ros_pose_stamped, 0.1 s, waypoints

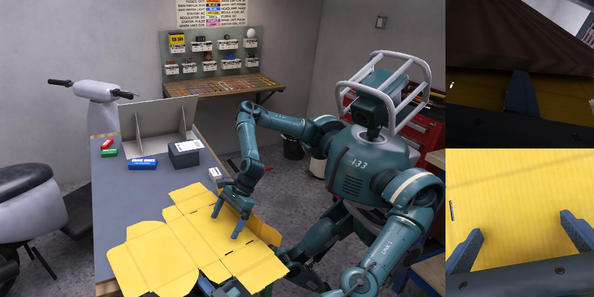R 540 -28 880, 50 12 -86, 24 -97 0, 104. L 672 107 843, 35 -92 16, 94 34 -9, 0. Base. Camera 822 690 1596, -31 -82 -49, -94 35 1
right_pose: {position: {x: 0.5395, y: -0.0283, z: 0.8801}, orientation: {x: -0.957, y: -0.116, z: -0.263, w: 0.032}}
right_gripper: {position: 0.1040}
left_pose: {position: {x: 0.6719, y: 0.1067, z: 0.8427}, orientation: {x: 0.346, y: 0.549, z: -0.460, w: 0.606}}
left_gripper: {position: 0.0000}
base: {forward: 0.0000, left: 0.0000, turn_left: 0.000}

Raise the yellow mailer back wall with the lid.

right_pose: {position: {x: 0.5393, y: -0.0272, z: 0.8729}, orientation: {x: -0.959, y: -0.117, z: -0.254, w: 0.032}}
left_pose: {position: {x: 0.6718, y: 0.1081, z: 0.8496}, orientation: {x: 0.346, y: 0.550, z: -0.461, w: 0.605}}
left_gripper: {position: 0.0002}
base: {forward: -0.0001, left: 0.0002, turn_left: 0.000}
